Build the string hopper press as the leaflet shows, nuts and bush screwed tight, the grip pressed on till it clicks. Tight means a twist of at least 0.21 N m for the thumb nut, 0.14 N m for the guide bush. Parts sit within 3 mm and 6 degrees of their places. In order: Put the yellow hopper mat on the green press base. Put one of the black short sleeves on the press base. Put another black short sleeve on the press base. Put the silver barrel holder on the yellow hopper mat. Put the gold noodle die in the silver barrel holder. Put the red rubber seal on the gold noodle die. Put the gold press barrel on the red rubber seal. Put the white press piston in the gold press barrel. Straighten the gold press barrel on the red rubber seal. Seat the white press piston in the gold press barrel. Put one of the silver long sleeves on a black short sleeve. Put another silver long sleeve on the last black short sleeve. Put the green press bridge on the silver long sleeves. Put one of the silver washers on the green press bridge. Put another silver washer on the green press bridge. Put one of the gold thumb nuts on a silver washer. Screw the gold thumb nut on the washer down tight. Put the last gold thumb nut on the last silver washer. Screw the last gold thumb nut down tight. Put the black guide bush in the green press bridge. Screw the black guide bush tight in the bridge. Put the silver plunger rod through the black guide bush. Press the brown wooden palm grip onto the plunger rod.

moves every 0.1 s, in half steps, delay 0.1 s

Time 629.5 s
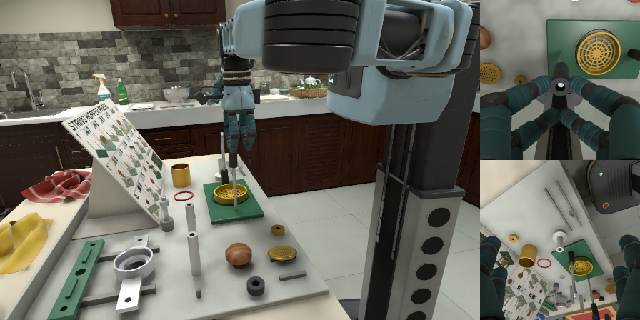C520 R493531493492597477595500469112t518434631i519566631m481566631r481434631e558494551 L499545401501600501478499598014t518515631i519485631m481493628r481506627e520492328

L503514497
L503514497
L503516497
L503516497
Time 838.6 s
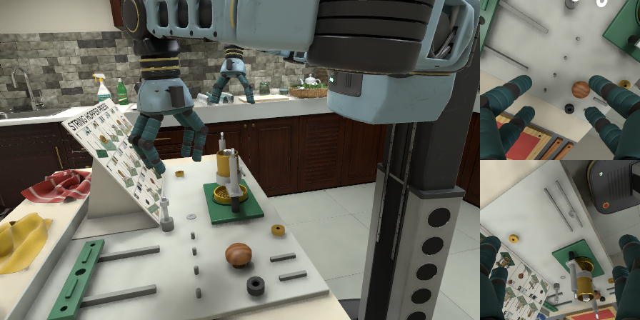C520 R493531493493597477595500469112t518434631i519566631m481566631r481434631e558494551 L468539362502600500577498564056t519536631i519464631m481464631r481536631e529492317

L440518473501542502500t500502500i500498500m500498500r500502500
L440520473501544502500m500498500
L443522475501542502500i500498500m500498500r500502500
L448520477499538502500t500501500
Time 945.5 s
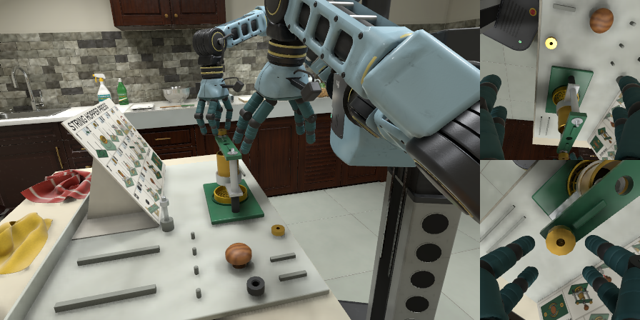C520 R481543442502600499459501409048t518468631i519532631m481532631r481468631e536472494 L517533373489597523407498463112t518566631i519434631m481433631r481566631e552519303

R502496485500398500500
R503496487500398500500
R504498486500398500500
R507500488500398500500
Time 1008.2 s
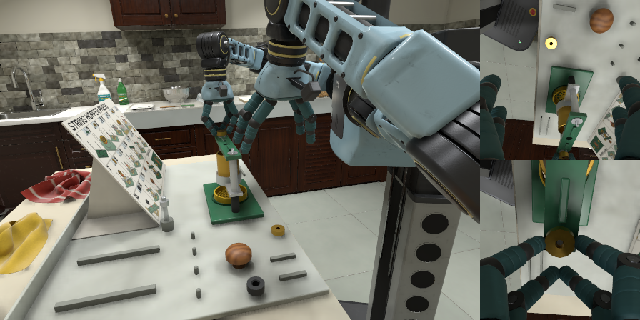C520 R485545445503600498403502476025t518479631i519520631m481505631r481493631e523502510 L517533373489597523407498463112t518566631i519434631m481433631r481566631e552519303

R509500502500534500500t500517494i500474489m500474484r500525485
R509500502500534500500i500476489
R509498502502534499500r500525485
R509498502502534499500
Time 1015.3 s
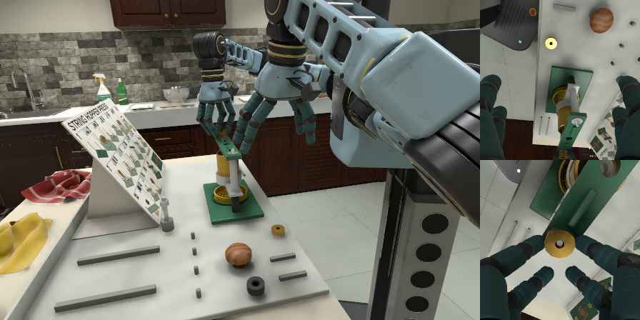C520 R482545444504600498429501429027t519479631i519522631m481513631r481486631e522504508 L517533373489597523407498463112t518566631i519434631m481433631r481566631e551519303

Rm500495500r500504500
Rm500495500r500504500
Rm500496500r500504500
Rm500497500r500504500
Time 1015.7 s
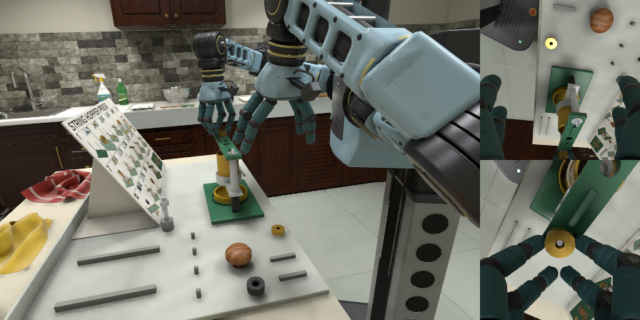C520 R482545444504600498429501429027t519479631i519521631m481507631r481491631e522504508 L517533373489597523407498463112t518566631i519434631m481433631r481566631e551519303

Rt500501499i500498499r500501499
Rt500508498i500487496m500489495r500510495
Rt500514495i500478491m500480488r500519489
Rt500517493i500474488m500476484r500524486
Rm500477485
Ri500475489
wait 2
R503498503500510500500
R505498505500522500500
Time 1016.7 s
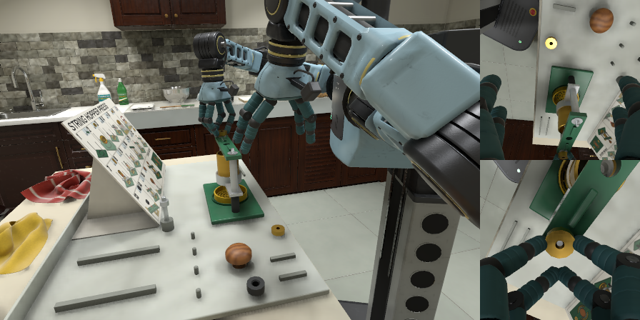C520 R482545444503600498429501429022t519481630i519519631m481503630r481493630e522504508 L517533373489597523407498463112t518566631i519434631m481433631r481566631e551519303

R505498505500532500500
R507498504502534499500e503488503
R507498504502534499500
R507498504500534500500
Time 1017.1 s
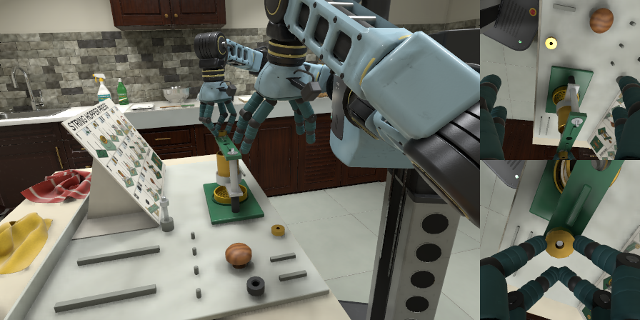C520 R483545444503600498420501440022t519481630i519519631m481503630r481493630e522504508 L517533373489597523407498463112t518566631i519434631m481433631r481566631e551519303

R507498504500534500500
R507498504500534500500
R507498504500534500500
R507498502500534500500
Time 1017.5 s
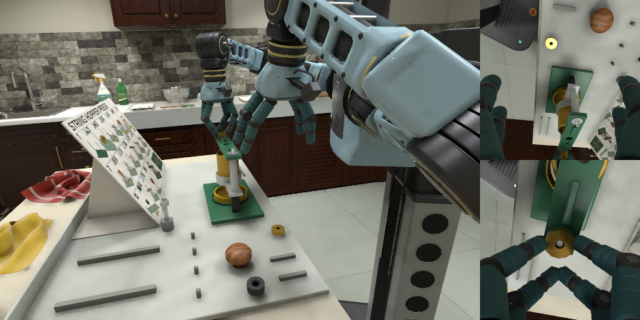C520 R484545445503600498410502457022t519481630i519519631m481503630r481493630e522502509 L517533373489597523407498463112t518566631i519434631m481433631r481566631e552519303

R509498502500534500500
R509498502500534500500
R509498502500534500500
R509498502500534500500
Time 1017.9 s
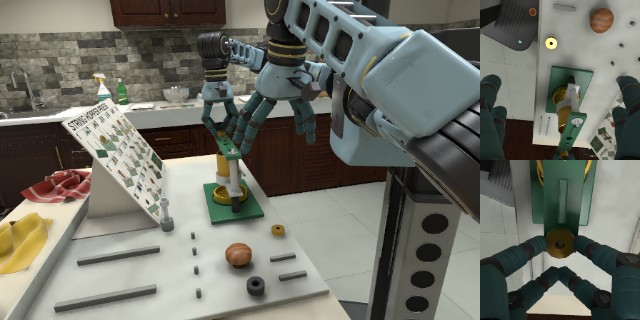C520 R485545445502600498402502479022t519481630i519519631m481503630r481493630e523501510 L517533373489597523407498463112t518566631i519434631m481433631r481566631e552519303

R509498502500534500500
R509498502500534500500
R509498502500534500500
R509498502500534500500
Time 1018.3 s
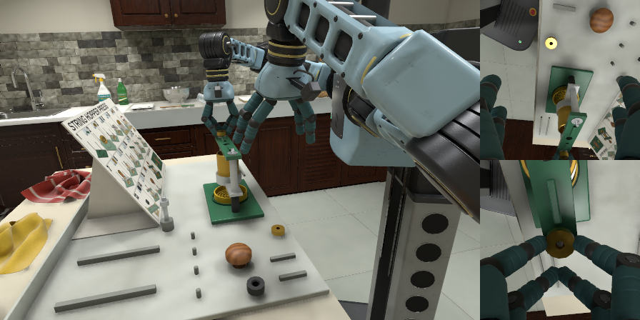C520 R486545445502600498400502496022t519481630i519519631m481503630r481493630e523501511 L517533373489597523407498463112t518566631i519434631m481433631r481566631e552519303

R508498500500534500500
R508498500500534500500
R508498500500534500500
R508498500500534500500
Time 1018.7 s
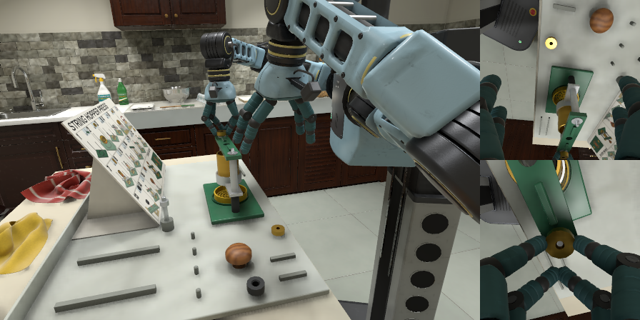C520 R487545445501600498401501516022t519481630i519519631m481503630r481493630e524500511 L517533373489597523407498463112t518566631i519434631m481433631r481566631e552519303

R508498500500534500500
R508498500500534500500
R508496500500534500500e503488497
R508496498500534500500
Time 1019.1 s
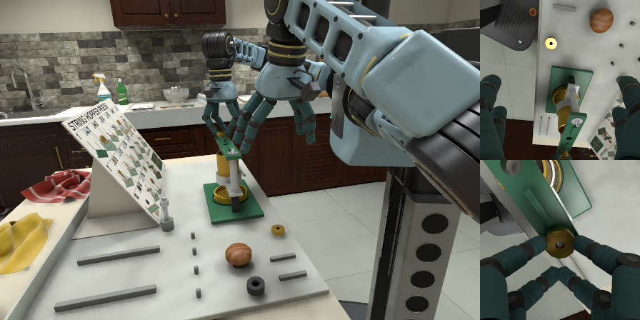C520 R488545445501600498407501536022t519481630i519519631m481503630r481493630e524500511 L517533373489597523407498463112t518566631i519434631m481433631r481566631e552519303

R508496498500534500500
R508496498500534500500
R508498498500534500500
R508498498500534500500
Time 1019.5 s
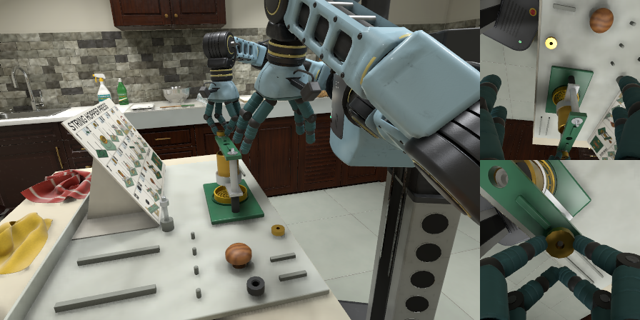C520 R489545445500600498417501556022t519481630i519519631m481503630r481493630e525498511 L517533373489597523407498463112t518566631i519434631m481433631r481566631e552519303

R508498498500534500500
R508496498500534500500
R508496498500534500500
R508498498500532500500
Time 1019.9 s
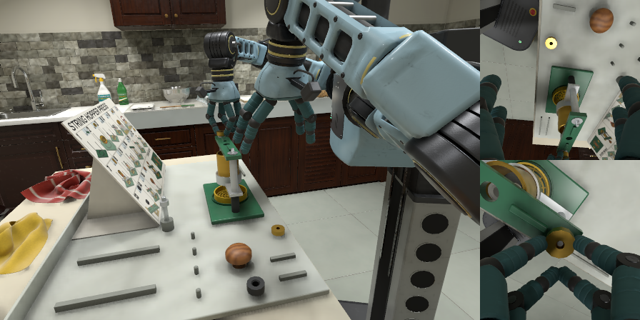C520 R490545444500600498428501569022t519481630i519519631m481503630r481493630e525497511 L517533373489597523407498463112t518566631i519434631m481433631r481566631e552519303

R506498498500524500500
hold
hold
hold
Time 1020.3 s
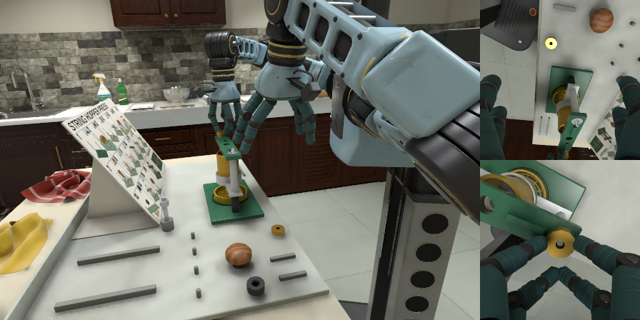C520 R490545443500600499439501580022t519481630i519519631m481503630r481493630e525496510 L517533373489597523407498463112t518566631i519434631m481433631r481566631e552519303

hold
Rt500508498i500486495m500488494r500512494
Rt500501500i500501500m500499500r500499500
Rt500498500i500502500m500502500r500498500
Rt500496500i500504500m500504500r500496500
Rt500489500i500509500m500516500r500485500
Ri500510499m500520500r500483500
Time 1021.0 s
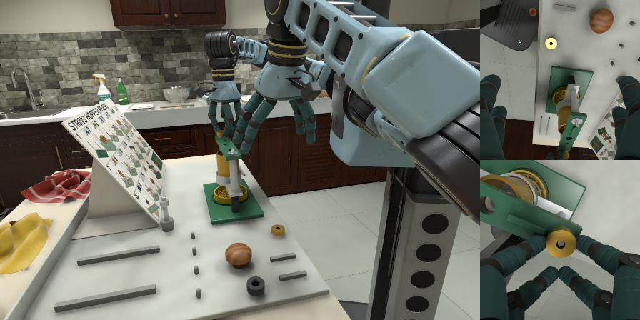C520 R491545443500600499440501580029t519478630i519523631m481507631r481490630e525496510 L517533373489597523407498463112t518566631i519434631m481433631r481566631e552519303

Rt500496500i500505500m500518500
Rt500502501i500499500r500492500
R502498501500492500500t500503501
R501498504498478501500
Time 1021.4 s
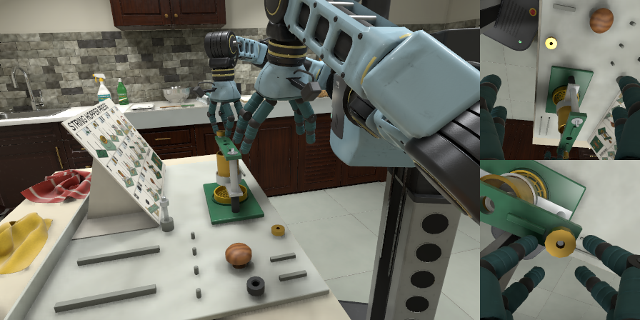C520 R490545443500600499440501580040t519472631i519529631m481526631r481474631e525497510 L517533373489597523407498463112t518566631i519434631m481433631r481566631e552519303

R498500507498456501500
R494500508498436501500
R490500509500422500500
R488500510500414500500e496510499
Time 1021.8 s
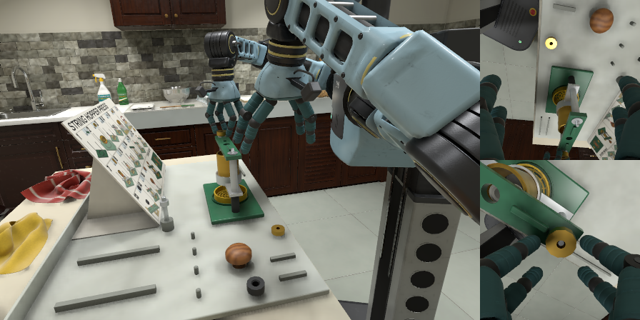C520 R490545444500600498424502565038t519473631i519527631m481527631r481473631e525498511 L517533373489597523407498463112t518566631i519434631m481433631r481566631e552519303

R488500508498412501500
R489500505498410501500
R488500503498410501500
R488498501498410501500
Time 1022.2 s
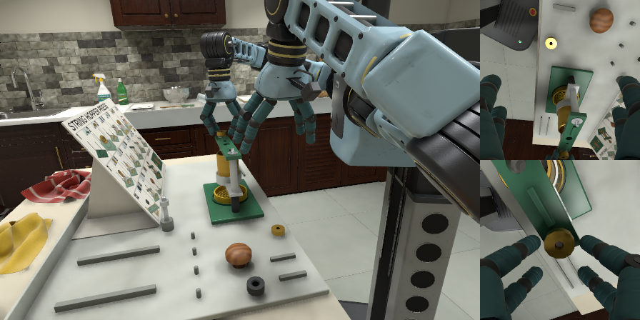C520 R487545445502600498401502514038t519473631i519527631m481527631r481473631e523500510 L517533373489597523407498463112t518566631i519434631m481433631r481566631e552519303

R487498499498410501500
R489500497500410500500
R491500496500416500500
R493498496500424500500
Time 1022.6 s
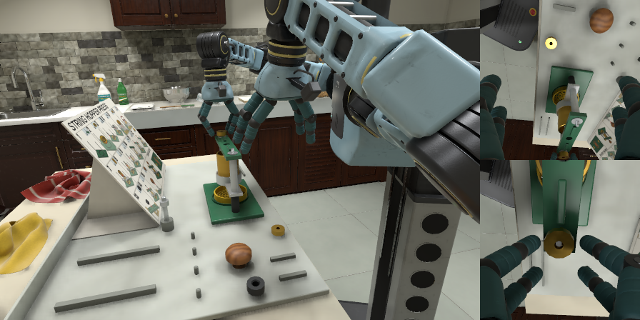C520 R484545445503600498408502462038t519473631i519527631m481527631r481473631e522503509 L517533373489597523407498463112t518566631i519434631m481433631r481566631e552519303

R495498495498438501500
R497498497498454501500
R499500498498470501500
hold
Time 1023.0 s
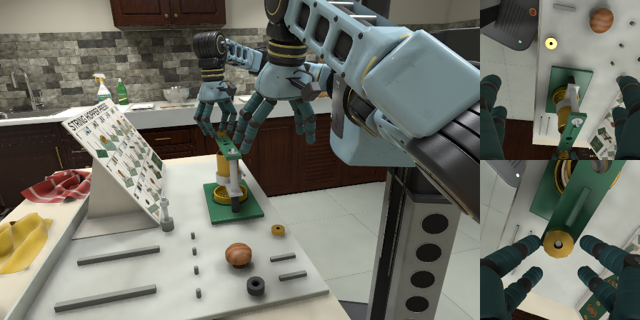C520 R482545444504600499425502434038t519473631i519527631m481527631r481473631e521504508 L517533373489597523407498463112t518566631i519434631m481433631r481566631e552519303

R502498501501494502500
R502498501
hold
R502500501500500500500
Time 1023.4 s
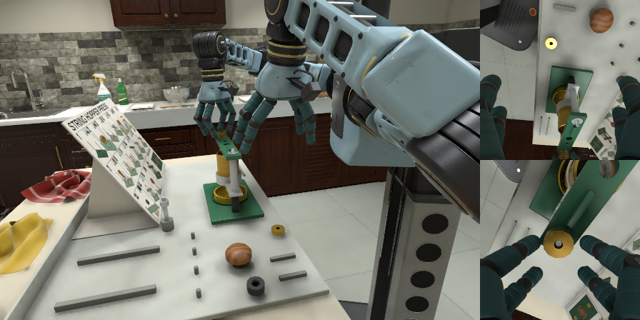C520 R482545443503600499430501429038t519473631i519527631m481527631r481473631e521504507 L517533373489597523407498463112t518566631i519434631m481433631r481566631e552519303

Rt500505500i500495500m500495500r500504500
hold
Rr500504500
Rr500502500
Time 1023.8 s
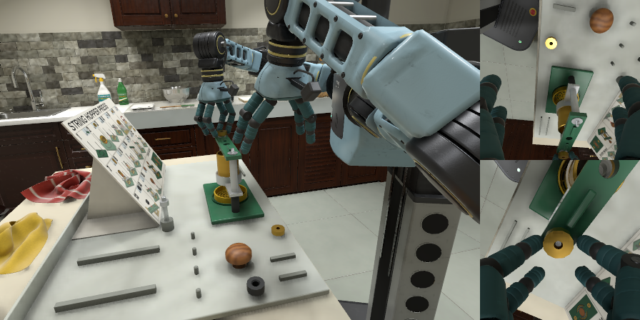C520 R482545443503600499430502429030t519477631i519523631m481523631r481476631e521504507 L517533373489597523407498463112t518566631i519434631m481433631r481566631e552519303

Rt500507498i500492498m500492498r500508498
R502498501t500512496i500484495m500484495r500516495
Rt500517493i500477490m500477490r500523491
hold
Rt499518493i500476490m500487494r500513494
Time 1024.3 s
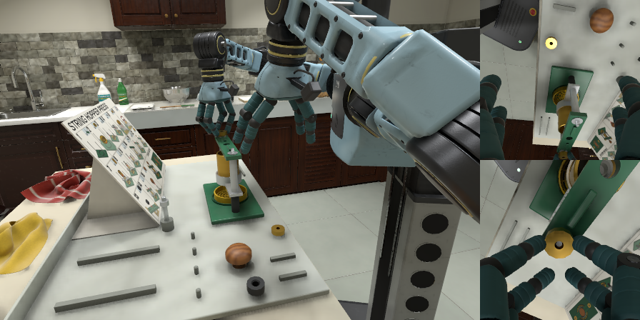C520 R482545443503600499430502429022t519480630i519519630m481509627r481490627e521504507 L517533373489597523407498463112t518566631i519434631m481433631r481566631e552519303

Rr500509496
hold
Rm500491496
hold
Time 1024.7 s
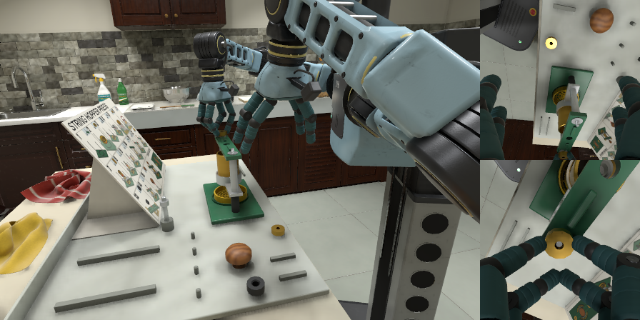C520 R482545443503600499430501429022t518481630i519518630m481505625r481494626e521504507 L517533373489597523407498463112t518566631i519434631m481433631r481566631e552519303

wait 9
R503498503500512500500
R504498505500522500500
R506498507500530500500
R506498507500534500500e505490505
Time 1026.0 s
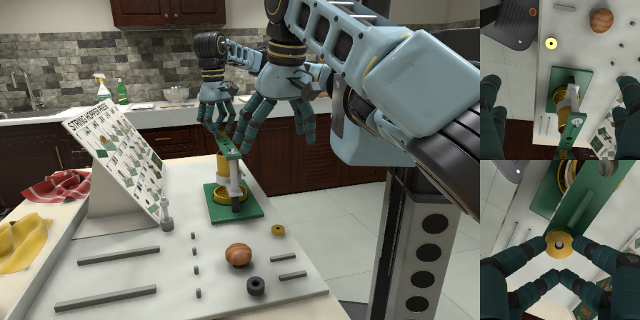C520 R482545444503600499426502433022t518481630i519518630m481505626r481494626e521504508 L517533373489597523407498463112t518566631i519434631m481433631r481566631e552519303

R506498507500534500500
R508498506500536500500t501517494i499476490
R508498506500536500500i499476490
R505498505500534500500i499476489
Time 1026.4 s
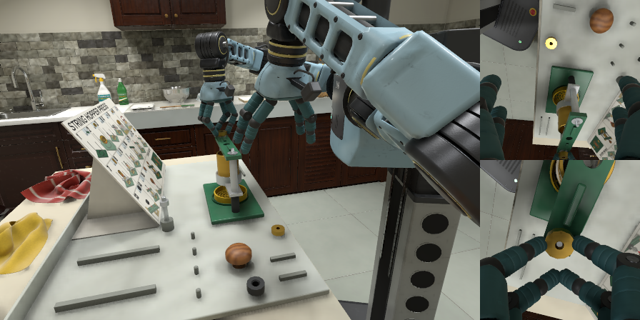C520 R483545444503600498414501448022t518481630i519519630m481505626r481494626e522503509 L517533373489597523407498463112t518566631i519434631m481433631r481566631e552519303

R507498504500534500500i498475489
R507498504500534500500i498475489
R507498504500534500500i498475489
R507498504500534500500i498475489
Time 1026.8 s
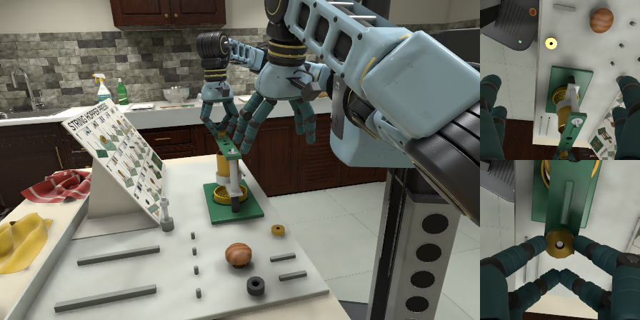C520 R484545445502600498405501469022t519481630i519519630m481505626r481494626e523502510 L517533373489597523407498463112t518566631i519434631m481433631r481566631e552519303

R507498504500534500500i498475489
R507498504502534499500i498475489
R507498504502536499500i498475489
R507498502500534500500i498475489
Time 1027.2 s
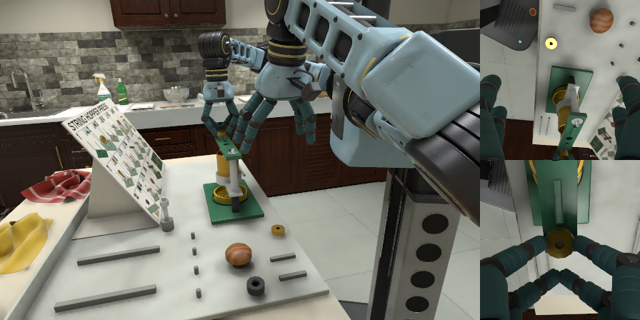C520 R485545445502600498401501486022t519481630i519519630m481505626r481494626e523501510 L517533373489597523407498463112t518566631i519434631m481433631r481566631e552519303

R509498502500534500500i498475489
R509498502500534500500i498475489
R509498502499534498500i498475489
R509498502500536500500i498475489
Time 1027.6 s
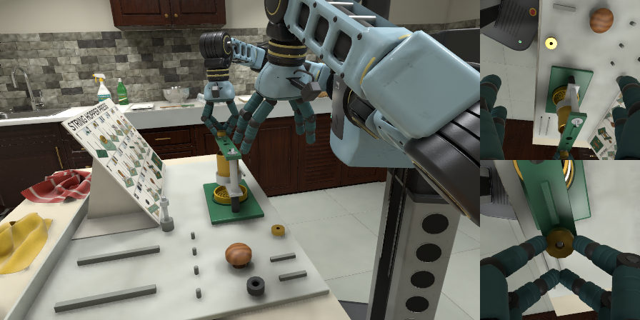C520 R486545445501600498400501506022t519481630i519519630m481505626r481494626e523501510 L517533373489597523407498463112t518566631i519434631m481433631r481566631e551519303

R509498504500536500500i498475489
R509498502500534500500i498475489
R509498502500534500500i498475489
R509498502500534500500i498475489
